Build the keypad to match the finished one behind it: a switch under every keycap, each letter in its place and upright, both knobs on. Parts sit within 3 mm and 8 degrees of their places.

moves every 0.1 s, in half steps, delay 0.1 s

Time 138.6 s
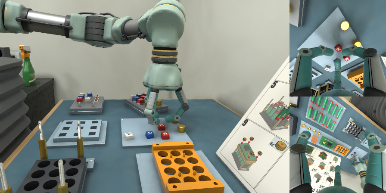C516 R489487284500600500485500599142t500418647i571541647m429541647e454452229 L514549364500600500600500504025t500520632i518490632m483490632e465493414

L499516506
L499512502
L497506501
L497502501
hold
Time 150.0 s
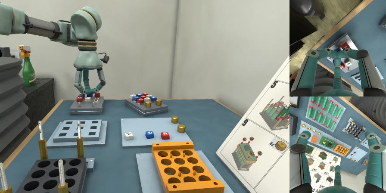C516 R489487284500600500485500599142t500418647i571541647m429541647e454452229 L455546414500600499600500499000t500506633i506496632m494496633e420497475

L498486499
hold
hold
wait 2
L500492500t500495496i493504494m508505493
L502486496500502500500t500503498i500500497m500501496
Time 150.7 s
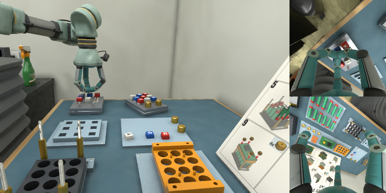C516 R489486284500600500485500599142t500418647i571541647m429541647e454452229 L455545414500600499600500499000t500506633i506496633m494496633e421496475

L512486484500512500500t500512501i509495500m491495499
L523490469500524500500t500514502i511493501m488494500
L543496447501536498500t500510501
L558498428501546498500
L577498408501556498500t500501499
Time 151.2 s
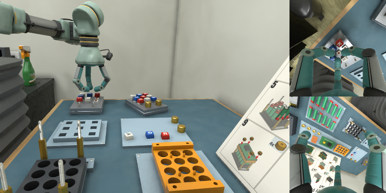C516 R488486284500600500485500599142t500418647i571541647m429541647e454452229 L458543410500600499599500489021t500519634i515491633m484491632e426494472

L591498392500562500500i501500500m499499500
L600496382500568500500
L606496375500572500500
L606496373501574498500e600478368
L607496372499576497500e590478361
